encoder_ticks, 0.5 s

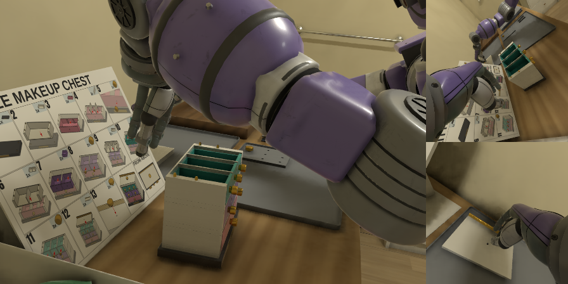R joints 91 15 -33 63 23 -72 22, 736 -158 62, 5 0 -100, 100 -1 5, 10, tips 16 36 124, 21 68 125, 4 55 125, -12 72 122. L joints 117 70 -63 94 114 -82 -58, 516 297 229, 20 4 -98, -17 99 0, 24, tips 15 -27 124, 21 -66 126, 4 -66 126, -13 -66 121. Torso joints 333. Base. Camera 280 816 426, 25 -92 -32, -95 -29 9
3085,2222,1668,2760,2314,1230,2301,10,16,36,124,21,68,125,4,55,125,-12,72,122,3383,2839,1327,3115,3343,1120,1394,24,15,-27,124,21,-66,126,4,-66,126,-13,-66,121,333,0,0,2048

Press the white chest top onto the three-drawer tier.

3085,2222,1668,2760,2314,1231,2301,0,15,42,124,21,60,125,4,50,125,-12,63,122,3383,2839,1327,3115,3343,1120,1394,24,15,-27,124,21,-66,126,4,-66,126,-13,-67,121,333,0,0,2048
